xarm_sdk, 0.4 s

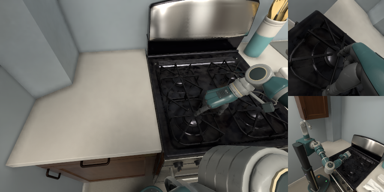R 238 -433 39, 2 4 -100, 43 90 4, 64, tips 14 -7 124, 15 99 125, 6 45 63, -10 43 56, -22 42 51. Base. Head -31 52. Camera 114 -45 555, 53 -31 -79, -51 -86 0
arm.set_servo_cartesian([238.4, -432.5, 39.4, 177.6, 0.0, 154.6])
arm.set_gripper_position(570)
arm.move_thumb(14.4, -7.4, 124.4)
arm.move_index(14.5, 99.1, 124.9)
arm.move_middle(6.4, 44.9, 63.1)
arm.move_ring(-10.3, 43.2, 55.6)
arm.move_little(-21.9, 41.7, 50.8)
base.move(0.0, 0.0, 0.0)
head.move(-30.7, 52.0)

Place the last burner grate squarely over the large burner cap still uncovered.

arm.set_servo_cartesian([238.0, -432.3, 40.1, 177.6, 0.0, 154.6])
arm.set_gripper_position(602)
arm.move_thumb(15.5, -9.8, 123.3)
arm.move_index(14.5, 102.1, 124.9)
arm.move_middle(6.4, 44.9, 69.1)
arm.move_ring(-10.3, 41.9, 59.9)
arm.move_little(-22.0, 40.5, 54.9)
